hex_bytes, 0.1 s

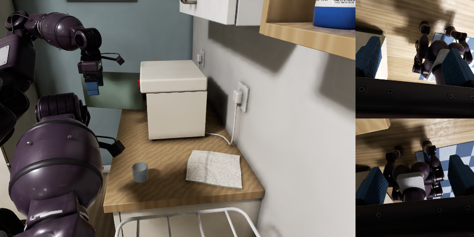R -224 365 425, 0 100 0, 13 0 -99, 94. L -308 289 868, 0 100 0, 13 0 -99, 94. Camera 1292, 0 44 90, 100 0 0

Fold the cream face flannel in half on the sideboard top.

9067717C78007FC7EB000800801800800800800000
